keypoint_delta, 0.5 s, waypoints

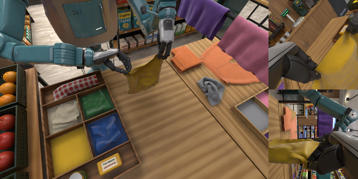R -17 382 331, 73 61 -33, 61 -35 71, 0, tips 12 42 123, 17 52 124, 3 52 124. L 128 357 398, 2 99 -15, -12 16 98, 0, tips 14 -40 125, 21 -47 125, 4 -50 125. Base. Camera 1379, 3 85 53, 100 -4 0

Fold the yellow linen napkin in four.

R500500500497502497503499504t506522490i502485493m501492496 L500500500500500500500500500t504471487i498516493m501509495 B500500500
